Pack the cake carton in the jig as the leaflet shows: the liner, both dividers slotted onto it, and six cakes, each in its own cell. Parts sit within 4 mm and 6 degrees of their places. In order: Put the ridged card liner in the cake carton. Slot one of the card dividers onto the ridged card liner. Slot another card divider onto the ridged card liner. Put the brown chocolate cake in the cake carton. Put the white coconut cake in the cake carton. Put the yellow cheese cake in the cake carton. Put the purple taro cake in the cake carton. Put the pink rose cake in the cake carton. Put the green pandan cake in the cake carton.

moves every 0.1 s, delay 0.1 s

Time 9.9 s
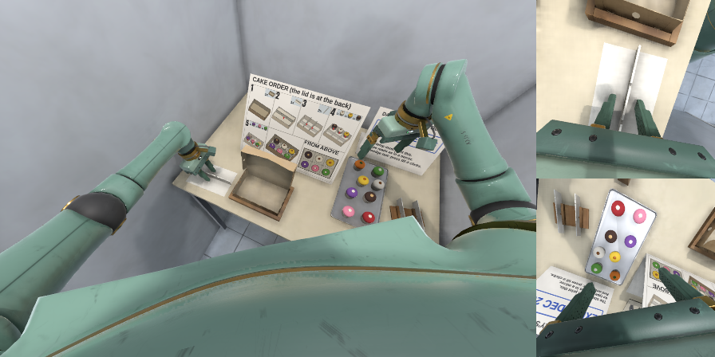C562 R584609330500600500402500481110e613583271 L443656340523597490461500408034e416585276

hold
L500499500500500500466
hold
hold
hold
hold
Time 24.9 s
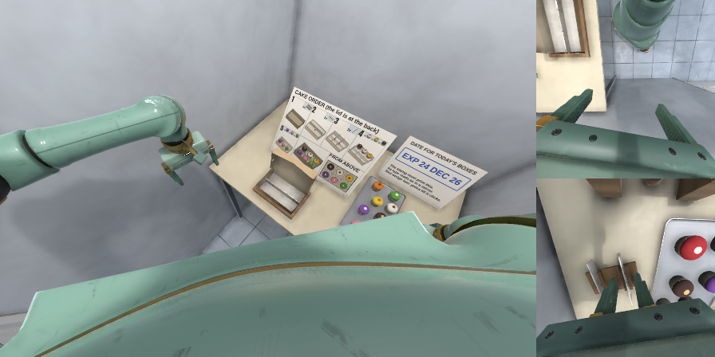C562 R630668274503600506409500542028e635541262 L447621322503600495419499441110e389555279

hold
hold
hold
R499507500
R500514500
R500516500
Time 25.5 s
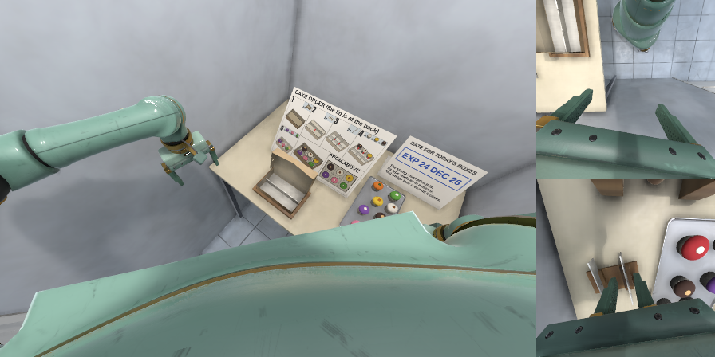C562 R630669274503600506409500542028e635542262 L447621322503600495419499441110e389555279

R500512500
R500507500
R501504500
hold
hold
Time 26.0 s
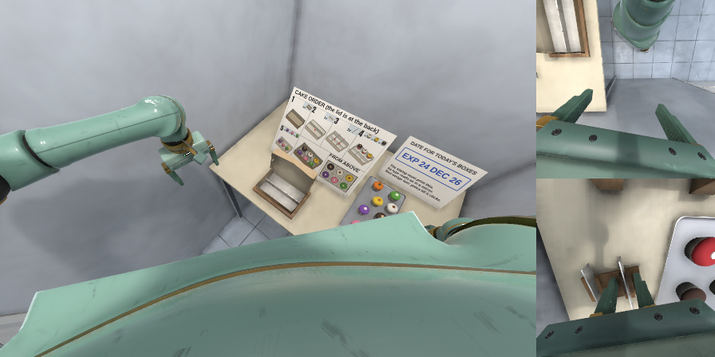C562 R630675274503600506409500542028e634548261 L447621322503600495419499441110e389555279

hold
R500499499500501500472
hold
R500500500
hold
R499495500
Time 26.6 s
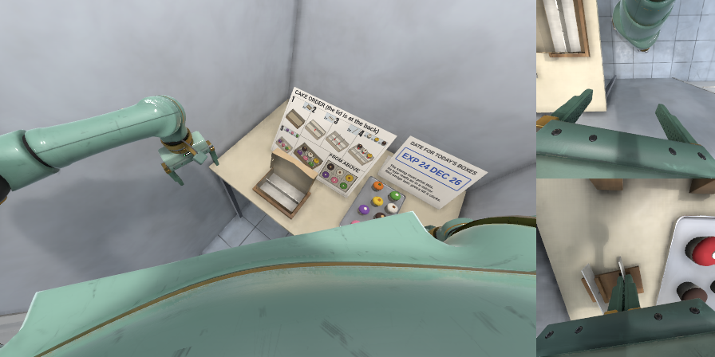C562 R630675274503600506410500543001e634548261 L447621322503600495419499441110e389555279

R499488500
R493479503
R483472507
R471471511501500500500
R460477516501501500500
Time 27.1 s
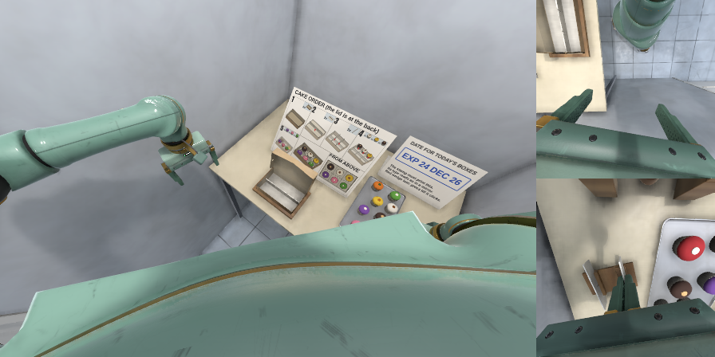C562 R627667276503600506410500543001e635541262 L447621322503600495419499441110e389555279

R453484519501502500500
R451488518501502499500
R449490518502502499500
R448491518502502499500
R449493517502503499500
